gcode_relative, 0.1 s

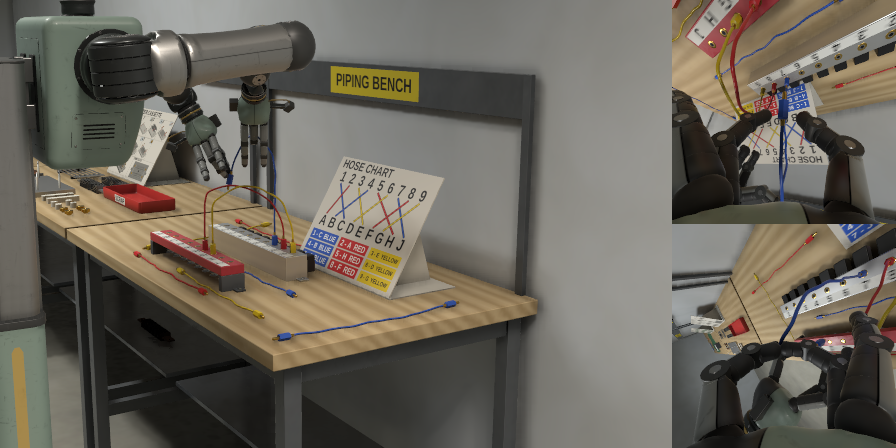R 534 306 333, 24 63 -74, -27 -69 -67, 0, tips 0 -12 129, 23 79 145, 0 3 131, -23 78 145. L 470 341 250, 42 -28 -86, 53 85 -2, 28, tips 0 24 144, 23 -101 131, 0 -22 147, -23 -101 131. Base. Camera -364 -1832 608, 46 86 -21, 88 -47 0

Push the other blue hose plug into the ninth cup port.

T1 G91 G1 X0.5 Y0.1 Z-0.2 A0.0 B0.0 C0.0 S0.5
T2 G91 G1 X2.2 Y-1.4 Z-2.7 A-0.2 B0.2 C0.4 S20.8
T2 M100 (thumb) 0.0 -3.0 -1.0
T2 M100 (middle) 0.0 3.0 0.0
